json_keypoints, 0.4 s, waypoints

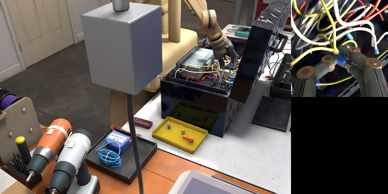R 17 426 144, -36 35 -86, -80 36 48, 0, tips 0 -4 120, 10 3 121, -10 1 122. Camera 991 669 647, -70 -46 -54, -52 85 -5
{"arm": {"points": [60.3, 382.9, 247.7, 24.8, 422.0, 139.5, 8.8, 429.1, 149.2], "thumb": [0.0, -3.9, 120.4], "index": [9.7, 3.5, 121.1], "middle": [-9.7, 1.1, 121.9]}}

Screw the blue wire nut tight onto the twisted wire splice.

{"arm": {"points": [27.5, 383.6, 257.0, 24.3, 421.5, 142.8, 6.3, 428.8, 147.5], "thumb": [0.0, 2.1, 117.4], "index": [9.7, -0.2, 120.1], "middle": [-9.7, -4.9, 119.9]}}
